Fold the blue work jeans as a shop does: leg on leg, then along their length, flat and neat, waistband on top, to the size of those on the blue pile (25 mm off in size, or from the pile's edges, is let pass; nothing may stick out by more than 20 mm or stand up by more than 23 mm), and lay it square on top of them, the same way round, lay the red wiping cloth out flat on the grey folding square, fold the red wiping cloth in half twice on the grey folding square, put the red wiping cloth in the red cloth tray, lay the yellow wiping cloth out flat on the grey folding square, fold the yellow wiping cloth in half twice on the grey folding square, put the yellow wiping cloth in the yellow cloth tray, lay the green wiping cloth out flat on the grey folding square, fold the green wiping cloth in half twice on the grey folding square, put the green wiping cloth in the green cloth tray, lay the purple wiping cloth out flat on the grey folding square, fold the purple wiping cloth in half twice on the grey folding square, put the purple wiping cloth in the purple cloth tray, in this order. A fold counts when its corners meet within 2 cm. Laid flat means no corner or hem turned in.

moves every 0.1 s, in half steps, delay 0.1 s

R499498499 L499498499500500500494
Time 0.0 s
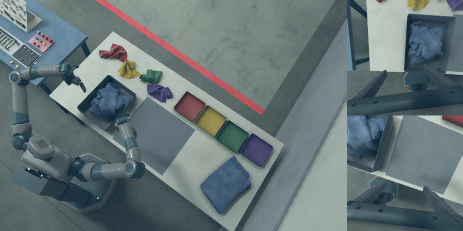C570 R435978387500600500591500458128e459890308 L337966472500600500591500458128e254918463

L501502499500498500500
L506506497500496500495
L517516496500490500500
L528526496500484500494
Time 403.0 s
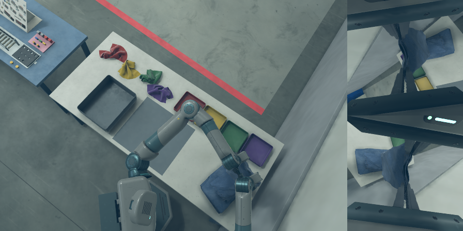C570 R633885298552582523572444541007e584841199 L620887324552583520428555458007e536836381

hold
hold
hold
hold
hold
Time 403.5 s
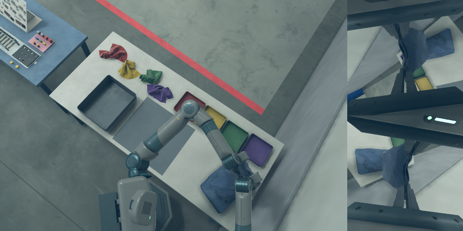C570 R633885298552582523572444541007e584841199 L620887324552583520428555458007e536836381

hold
hold
hold
R496492496 L494494495
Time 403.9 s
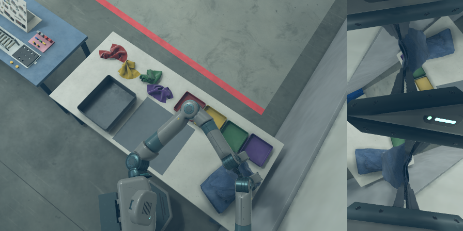C570 R633885298552582523572444541007e584841199 L620887324552583520428555458007e536836381

R493486493500498500500 L490488493
R488476489 L485480489500498500500
R482468487 L481472485
R479462484500496500500 L476464481500496500500
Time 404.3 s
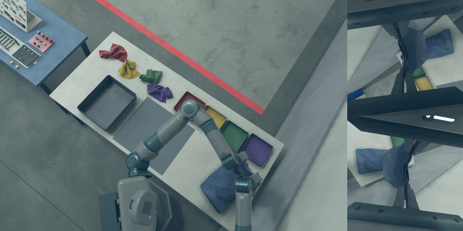C570 R633883297551583524571444542007e584841198 L619886324552583520428555458007e536835381

R476458481 L475460480
R476458481500496500500 L474460479500496500500
R478462483 L475462480
R482468487 L477468484
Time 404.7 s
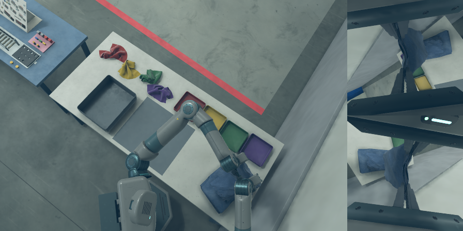C570 R630877295551582525571444543007e583838196 L615880321552583521429555457007e535832379

R484474491500498500500 L483476489500498500500
L487486494
hold
hold
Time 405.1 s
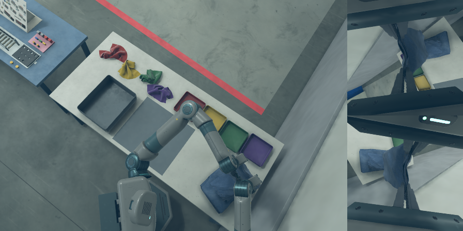C570 R628874293551582525570444543007e582836194 L613877320552583521429555456007e535829378

L497496497
hold
hold
hold
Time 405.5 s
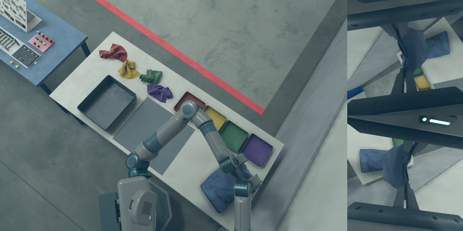C570 R628874294551583525570444543007e582836194 L613877320551583521429555456007e535829377

hold
L496496499
R497496497
hold
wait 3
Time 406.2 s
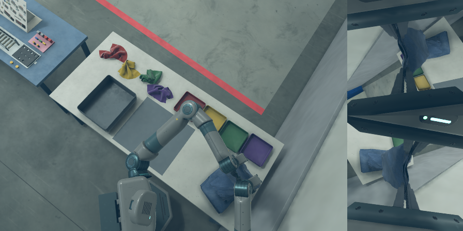C570 R628874293551583525570444543007e582836194 L613877320551583521429555456007e534829377

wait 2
R491504495499500501500 L491504495
R487512491e501504496 L487514491e504502496
R479526484499498504500 L477528484500498503500
R472538477497498506500 L469542477497498506500
R466552472496498507500 L462554471496498507500
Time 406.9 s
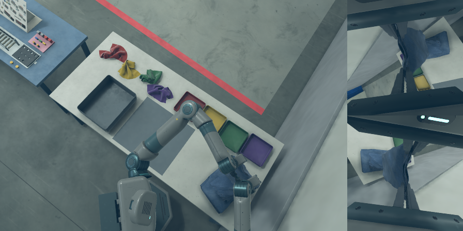C570 R627876293550583525571445544007e582837193 L612879319551583521429555456007e534829377

R463562469496498507500 L457564467496498507500
R460568469496496507500 L456570465495498509500
R458570469495496509500e510530474 L455570467495496509500
R458568469495496509500 L455564467495496509500
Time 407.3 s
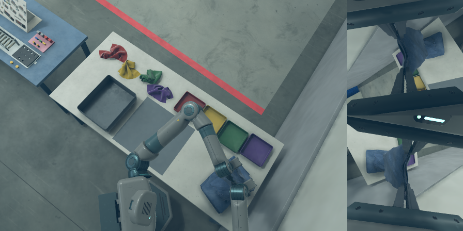C570 R622885289547585524572448546007e583841189 L606888315548585521428552454007e537832377

R456564471495498509500 L453562468495498509500
R458564469495498509500 L452562467495498509500e521520489
R456568468495498509500 L452566464495498509500
R453570465493498510500 L452568461495498509500
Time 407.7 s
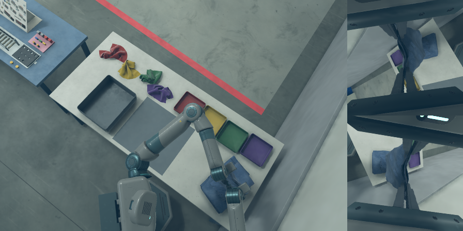C570 R616896284543588523573452548007e584845185 L600898310544588519426547452007e540835376

R453568463493498510500 L453568463495498509500
R453562465493498510500 L456562465495498509500
R458554469495498509500 L459556468495498509500
R466542475496498507500 L465544476
